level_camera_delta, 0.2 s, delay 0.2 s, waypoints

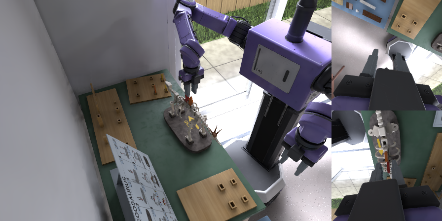R 78 752 798, 1 100 0, -88 1 -48, 24. L 350 672 381, 0 100 0, -59 0 80, 40. Base. Camera 1822, -3 74 68, 100 4 0

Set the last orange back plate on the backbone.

R497500504500501500500 L499500500500499500500 B500500500
